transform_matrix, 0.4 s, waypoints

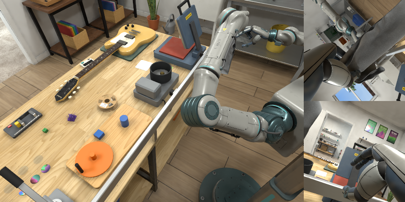R 521 -193 1155, 50 53 -69, 72 19 67, 50, tips 15 15 122, 24 80 123, 7 80 123, -9 31 78, -18 32 70. L 472 21 1351, 90 -36 -25, 43 85 30, 0, tips 18 -49 120, 22 -62 122, 3 -47 123, -13 -50 120, -28 -65 107. Camera -66 728 1782, 58 -32 -75, -53 -85 -4
right matrix: -0.482 0.719 0.501 0.521 0.829 0.190 0.526 -0.193 0.283 0.669 -0.687 1.155; gripper: 0.050; thumb: 0.015 0.015 0.122; index: 0.024 0.080 0.123; middle: 0.007 0.080 0.123; ring: -0.009 0.031 0.078; little: -0.018 0.032 0.070
left matrix: -0.109 0.426 0.898 0.472 0.378 0.853 -0.359 0.021 -0.919 0.300 -0.254 1.351; gripper: 0.000; thumb: 0.018 -0.049 0.120; index: 0.022 -0.062 0.122; middle: 0.003 -0.047 0.123; ring: -0.013 -0.050 0.120; little: -0.028 -0.065 0.107

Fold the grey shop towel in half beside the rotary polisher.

right matrix: -0.484 0.722 0.495 0.521 0.828 0.194 0.527 -0.192 0.284 0.665 -0.691 1.155; middle: 0.006 0.080 0.123; ring: -0.008 0.031 0.078; little: -0.018 0.033 0.071
left matrix: -0.187 0.247 0.951 0.527 0.299 0.936 -0.184 0.069 -0.936 0.250 -0.249 1.351; gripper: 0.001; thumb: 0.022 -0.081 0.097; index: 0.020 -0.042 0.115; middle: 0.005 -0.035 0.116; little: -0.027 -0.066 0.107
